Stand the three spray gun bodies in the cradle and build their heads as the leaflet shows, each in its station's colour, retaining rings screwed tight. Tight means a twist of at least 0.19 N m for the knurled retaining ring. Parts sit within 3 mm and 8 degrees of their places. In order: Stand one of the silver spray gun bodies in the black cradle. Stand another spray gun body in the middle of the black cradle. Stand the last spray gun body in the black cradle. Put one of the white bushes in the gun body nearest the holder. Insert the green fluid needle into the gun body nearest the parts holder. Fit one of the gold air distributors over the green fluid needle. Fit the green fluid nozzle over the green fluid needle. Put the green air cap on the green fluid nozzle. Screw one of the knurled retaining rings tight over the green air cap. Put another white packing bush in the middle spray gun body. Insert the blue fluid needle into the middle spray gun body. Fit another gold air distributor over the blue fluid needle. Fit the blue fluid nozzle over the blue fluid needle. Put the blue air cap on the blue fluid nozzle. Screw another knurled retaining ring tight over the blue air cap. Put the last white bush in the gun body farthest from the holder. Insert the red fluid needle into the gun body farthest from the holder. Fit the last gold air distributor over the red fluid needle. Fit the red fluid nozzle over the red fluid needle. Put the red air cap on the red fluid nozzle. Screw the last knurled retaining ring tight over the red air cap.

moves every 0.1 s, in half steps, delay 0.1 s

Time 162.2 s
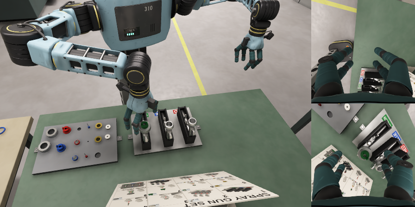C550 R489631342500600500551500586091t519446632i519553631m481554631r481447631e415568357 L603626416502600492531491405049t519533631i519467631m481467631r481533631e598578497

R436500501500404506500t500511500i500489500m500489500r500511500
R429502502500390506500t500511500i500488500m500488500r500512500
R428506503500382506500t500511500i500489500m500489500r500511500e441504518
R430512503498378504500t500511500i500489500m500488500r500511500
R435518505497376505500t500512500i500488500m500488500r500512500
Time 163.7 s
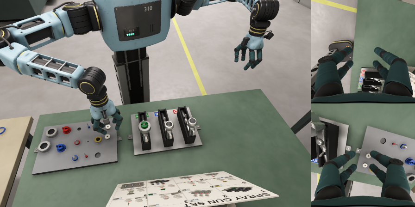C550 R457651345507599491413502450032t519475631i519524631m481524631r481476631e382579371 L603626416502600492531491405049t519533631i519467631m481467631r481533631e598578497

R479576513496400498500
R482574510496420498500
R490562506497448497500e503510497
R493546504499472499500
R497526503
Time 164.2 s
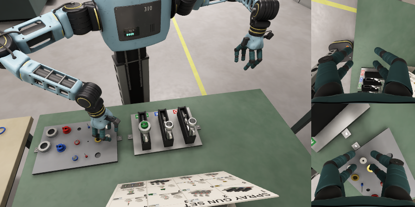C550 R453667347512599495459500409033t519475631i519524631m481524631r481476631e379584374 L603626416502600492531491405049t519533631i519467631m481467631r481533631e598578497

hold
R499502501
hold
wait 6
R501498501
hold
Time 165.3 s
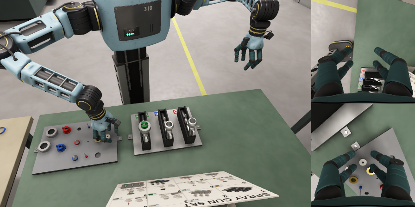C550 R453669348513599495461500408033t519475631i519524631m481524631r481476631e380584373 L603626416502600492531491405049t519533631i519467631m481467631r481533631e598578497

hold
hold
R499508501
R499516501
R499526501
R499530501
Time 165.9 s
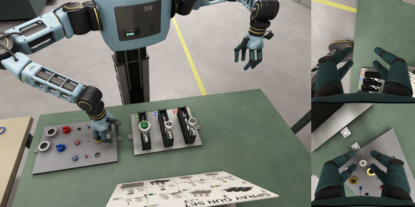C550 R454670347513599495461500408033t519475631i519524631m481524631r481476631e381584373 L603626416502600492531491405049t519533631i519467631m481467631r481533631e598578497

R500530503
R497524503
R497514503
hold
hold
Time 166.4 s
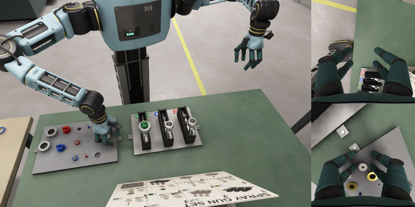C550 R454675347512599495461500408033t519475631i519524631m481524631r481476631e382586371 L603626416502600492531491405049t519533631i519467631m481467631r481533631e598578497

hold
hold
Rt500511500i500490500m500490500r500510500
Rt500503499i500495499m500496499r500504499
Rt500505499i500491498m500491498r500509498
Rt500504499i500491498m500491498r500510498
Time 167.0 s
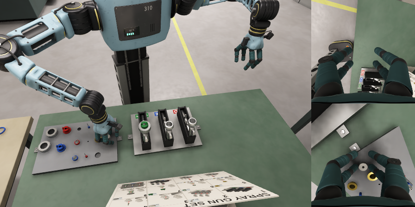C550 R454675348512599495461500408022t519481630i519519631m481520630r481480630e382586371 L603626416502600492531491405049t519533631i519467631m481467631r481533631e598578497

Rt500505499
Ri500495499
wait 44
R499498501
R499486501
R500460500499500499500
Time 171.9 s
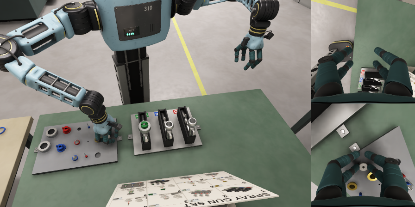C550 R454676348512599495461500408010t519485629i519511629m481518630r481484630e382586371 L603626416502600492531491405049t519533631i519467631m481467631r481533631e598578497

R506426500
R517400501
R537384499
R554380497e528462478
R565382498e543458467
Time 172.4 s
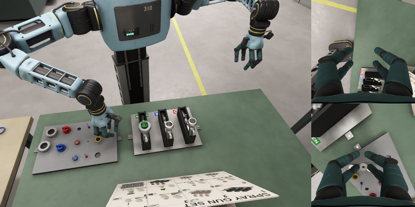C550 R456660347513599494461500408009t519485629i519511629m481518630r481484631e380582373 L603626416502600492531491405049t519533631i519467631m481467631r481533631e598578497

R578388497e558456459
R588400499e571454456
R602416497
R615436497
R625456496
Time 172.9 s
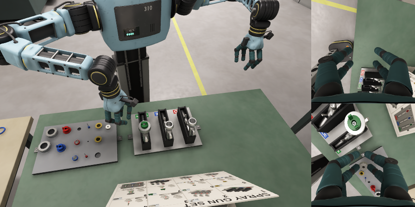C550 R474637346512599495461500408009t519485629i519511629m481518630r481484631e392573365 L603626416502600492531491405049t519533631i519467631m481467631r481533631e598578497

R631476496
R633490496
R635498495
R628506496
R618514497
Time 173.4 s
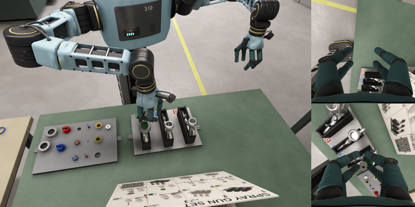C550 R502631345512599495461500408009t519485629i519511629m481518630r481484631e420569357 L603626416502600492531491405049t519533631i519467631m481467631r481533631e598578497

R591526497
R554532497e558514505
R521530500
R503518500
hold
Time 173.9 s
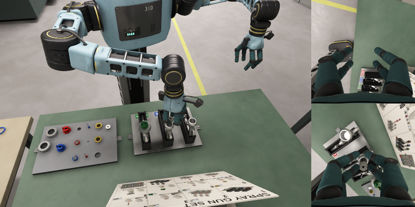C550 R521636344512599495461500408009t519485629i519511629m481518630r481484631e438572357 L603626416502600492531491405049t519533631i519467631m481467631r481533631e598578497

hold
hold
hold
hold
hold
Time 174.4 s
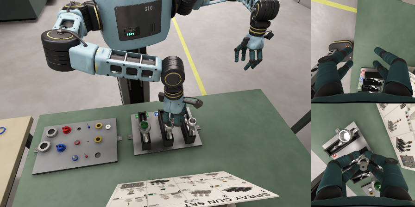C550 R521637344513599495461500408009t519485629i519511629m481518630r481484631e438572357 L603626416502600492531491405049t519533631i519467631m481467631r481533631e598578497

hold
hold
R496500501
hold
hold
R496498501
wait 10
R496506501497500494500
R494514503496500490500
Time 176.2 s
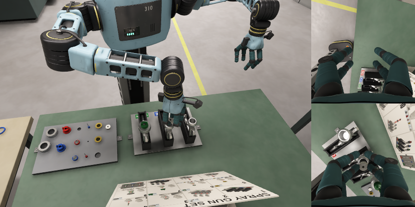C550 R520637344513599495461500408009t519485629i519511629m481518630r481484631e438572357 L603626416502600492531491405049t519533631i519467631m481467631r481533631e598578497

R491520502494500487500
R491520502495500486500
R493516504495500488500
R493512504
hold
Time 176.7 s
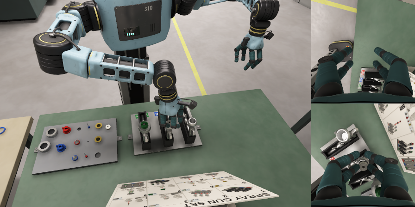C550 R520641344521597491461500408009t519485629i519511629m481518630r481484631e433574356 L603626416502600492531491405049t519533631i519467631m481467631r481533631e598578497

R494504503
R494504503
R494506503
R496506501503500506500
R499504501505500509500
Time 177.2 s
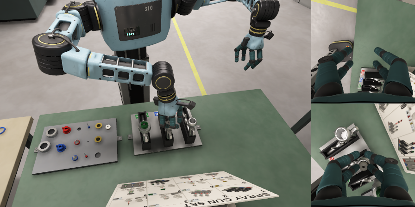C550 R519643345522597491461500408009t519485629i519511629m481518630r481484631e432574356 L603626416502600492531491405049t519533631i519467631m481467631r481533631e598578497

R501502499505500512500
R503502500505500512500
hold
R499500501501500504500
hold
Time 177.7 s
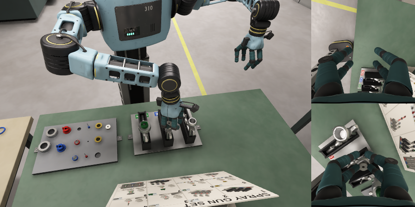C550 R520643345514599494461500408009t519485629i519511629m481518630r481484631e436575356 L603626416502600492531491405049t519533631i519467631m481467631r481533631e598578497

hold
hold
hold
hold
hold
Rt500499500i500501500m500495498r500505498
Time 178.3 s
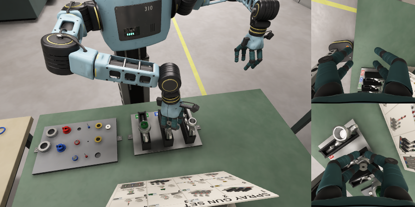C550 R520643344514599494461500408009t519485629i519511629m481518630r481484631e437575356 L603626416502600492531491405049t519533631i519467631m481467631r481533631e598578497

Rt500496501i500506501m500499499r500500499
Rt500491501i500512502m500505500r500494500
Rt500490502i500514502m500508501r500491501
Rm500508501r500491501
Rr500494501
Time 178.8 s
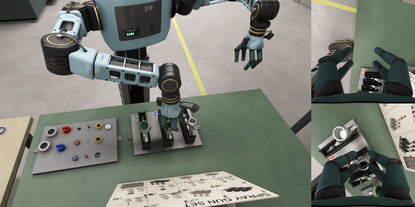C550 R520643344514599494461500408030t519476631i519522631m481522631r481478631e437575356 L603626416502600492531491405049t519533631i519467631m481467631r481533631e598578497

hold
Rm500501500r500499500
R497496500
R496486501
R496470501
R497448503
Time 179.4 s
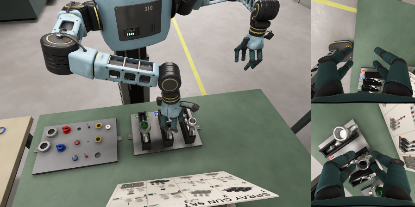C550 R519642344514599494461500408035t519474631i519526631m481526631r481474631e437574356 L603626416502600492531491405049t519533631i519467631m481467631r481533631e598578497

R499436501
R499442501
R499460501
hold
R496492501
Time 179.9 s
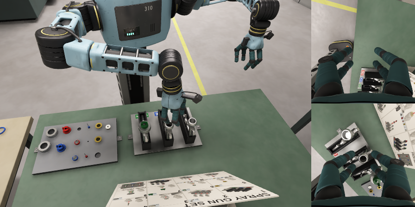C550 R520631345514599494461500408035t519474631i519526631m481526631r481474631e436570357 L603626416502600492531491405049t519533631i519467631m481467631r481533631e598578497

hold
hold
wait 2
Rt500495501i500505501m500504501r500496501
Rt500484503i500516503m500516503r500484503
Rt500473502i500530502m500530502r500471502
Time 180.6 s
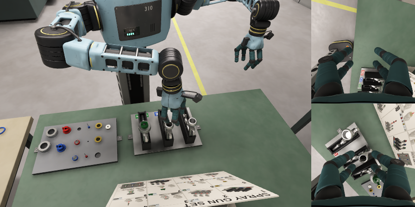C550 R519631344514599494461500408040t519472632i519528631m481528631r481472632e436569357 L603626416502600492531491405049t519533631i519467631m481467631r481533631e598578497

Rt500467499i500534499m500534499r500466499
Rt500474497i500527497m500527497r500473497
hold
Rt500495498r500493498
hold
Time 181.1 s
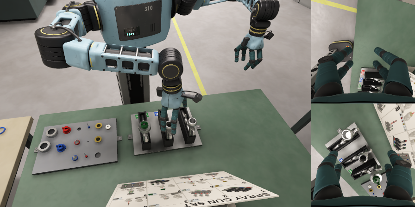C550 R519631344514599494461500408112t519434632i519564631m481565631r481435632e436569357 L603626416502600492531491405049t519533631i519467631m481467631r481533631e598578497

Rt500503500i500496500m500497500r500503500
R490498504t500512500i500488500m500488500r500512500
R478498506499498499500t500512500i500488500m500488500
R457498509500496497500t500511500i500489500m500489500r500511500
R433498512499494496500t500511500i500489500m500489500r500510500
R408498517500492494500t500511496i500489497m500489498r500511499
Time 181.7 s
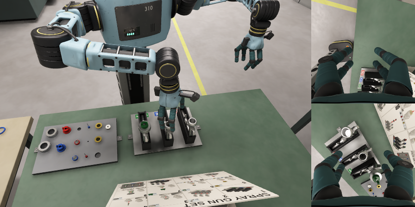C550 R517631345515599494462500407091t519447631i519554631m481554631r481446632e432569356 L603626416502600492531491405049t519533631i519467631m481467631r481533631e598578497

R391498519499490493500t500511491i500489492m500489493r500511494e385496509
R381500523499488493500t500516483i500486485m500487486r500511488
R380502524497488494500t500515484i500485483m500484483r500516482
R380506524497488494500t500511488i500487487m500487486r500514485
R380512524500488494500t500509492i500491490m500490489r500511488
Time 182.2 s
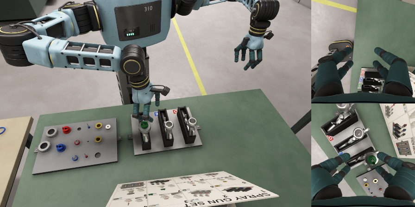C550 R495631349521598493469500405050t519469616i519534619m481535620r481463622e407569359 L603626416502600492531491405049t519533631i519467631m481467631r481533631e598578497

R381522523500488494500t500508496i500491494m500492493r500509492
R383532522500488494500t500510498i500492497m500492496r500508496
R387542523499488493500t500505500i500491499m500490499r500510499
R390550523499488493500t500504500i500494499m500495499r500505499
R394558522499488493500i500496500m500495500r500505500
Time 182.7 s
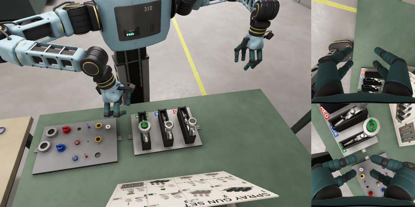C550 R470636354527596494478500403022t519482609i519520609m481521609r481479609e380577373 L603626416502600492531491405049t519533631i519467631m481467631r481533631e598578497

R395564521500488494500t500503499i500496498m500497498r500503498
R398566521500488494500t500501500i500499500m500498500r500502500
R401566521500488494500
R403568520497488494500
R405570520497490494500e469514600
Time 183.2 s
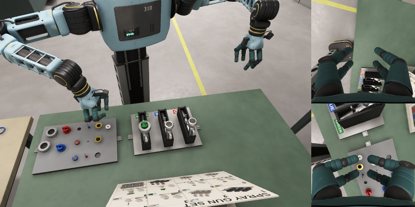C550 R448649358533594496487501401016t519484609i519516609m481516609r481484609e363584397 L603626416502600492531491405049t519533631i519467631m481467631r481533631e598578497

R418572517499492496500
R437572513500494497500
R461562508
R480546505500498500500
R493526504
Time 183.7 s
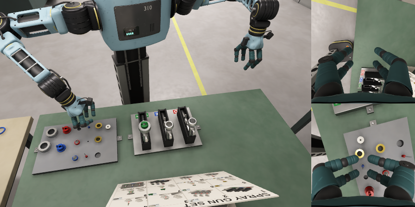C550 R432665361537593498493500400016t519484609i519516609m481516609r481484609e359586411 L603626416502600492531491405049t519533631i519467631m481467631r481533631e598578497

R497512503
hold
hold
hold
hold
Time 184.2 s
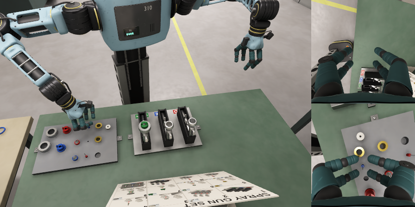C550 R431668362537593498493500400016t519484609i519516609m481516609r481484609e359586410 L603626416502600492531491405049t519533631i519467631m481467631r481533631e598578497

hold
hold
hold
R501498501
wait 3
R500506503
R501514504
R501524504
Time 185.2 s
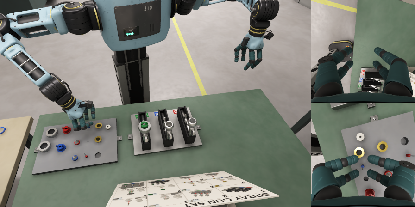C550 R431668361537593498493500400016t519484609i519516609m481516609r481484609e359586410 L603626416502600492531491405049t519533631i519467631m481467631r481533631e598578497

R501530504
R500528503
R500522503
R500512503
hold
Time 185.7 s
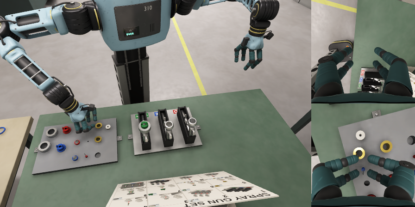C550 R432674362537593498493500400016t519484609i519516609m481516609r481484609e360585406 L603626416502600492531491405049t519533631i519467631m481467631r481533631e598578497

hold
hold
hold
Rt500505500i500495500m500495500r500505500
hold
Rt500505500i500495500m500495500r500505500
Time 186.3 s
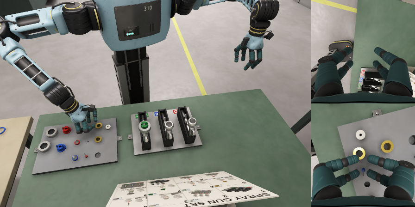C550 R432675362537593498493500400012t519487609i519514609m481514609r481486609e360585406 L603626416502600492531491405049t519533631i519467631m481467631r481533631e598578497

R499500501t500505500i500495500m500495500r500505500
Rt500505500i500495500m500495500r500505500
Rt500505500i500495500m500495500r500505500
Rt500504500i500495500m500495500r500505500
Rt500500499i500499498m500498498r500502498
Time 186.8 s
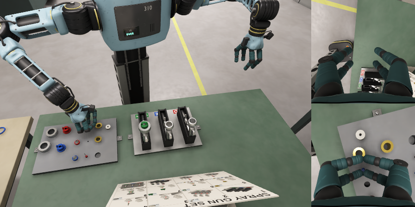C550 R432675362537593498493500400000t519494609i519508609m481508609r481492610e360585405 L603626416502600492531491405049t519533631i519467631m481467631r481533631e598578497

R499492501i500499498
R499482501
R500462503
R501440501t500502499i500498498m500497498r500503498
R517418498m500497498r500503498
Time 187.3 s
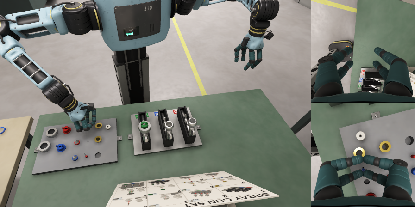C550 R432671362537593498493500400000t519493608i519507608m481508609r481492609e360585407 L603626416502600492531491405049t519533631i519467631m481467631r481533631e598578497

R544406493
R574404487t500500499i500499500m500499499r500501499
R596410484t500499500
R607416482t500499500
R613420482t500501500r500502499
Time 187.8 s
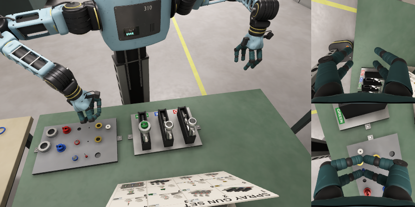C550 R444651359536593497493500400000t519493608i519507608m481508609r481492609e361584404 L603626416502600492531491405049t519533631i519467631m481467631r481533631e598578497

R613422482i500499498m500497498r500503498
R613422482t500502499i500498498
R616428483t500501500i500499499m500498499r500502499
R620438481e593460401
R627450480e604460407
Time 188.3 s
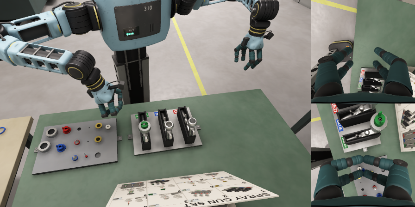C550 R469635355536593498493500400000t519494608i519507608m481508608r481492609e374580379 L603626416502600492531491405049t519533631i519467631m481467631r481533631e598578497

R630464478
R633476478
R633488478
R633494478
R633498478
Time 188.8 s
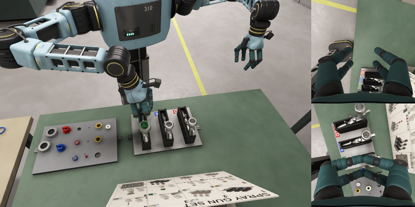C550 R498629350536593498493501400000t519494609i519507608m481508609r481492609e400573361 L603626416502600492531491405049t519533631i519467631m481467631r481533631e598578497

R622514480
R600538483e600512486
R566554487
R530554492
R506540495
